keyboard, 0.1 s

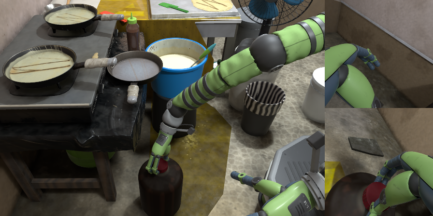R -4 880 634, -1 100 -1, -63 -1 -78, 60, tips 14 3 146, 23 77 144, 6 79 144. L 118 480 263, -70 57 42, 54 5 84, 118, tips 15 27 141, 23 -110 144, 6 -110 144. Camera 1164, 0 67 74, 100 0 0

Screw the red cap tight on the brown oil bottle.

R> e8 x15
